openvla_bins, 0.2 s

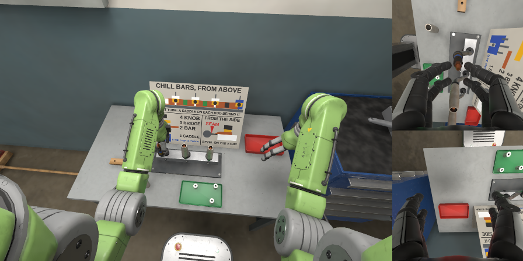R 326 92 669, 0 57 82, -100 -7 5, 126, tips 18 -74 147, 18 74 147, -18 74 147, -18 -74 147. L -142 60 761, 0 57 82, 2 -82 57, 23, tips 18 20 147, 18 -20 147, -18 -20 146, -18 20 147. Base. Head 5 55. Camera 1644, 0 -57 -82

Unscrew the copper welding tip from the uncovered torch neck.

128 128 128 128 128 128 255 128 128 128 128 128 128 128 128 128 128 128 128 128 129 127 128 145 152 48 128 128 128 128 128 128 128 128 128 128 128 128 128 128 128 128 128
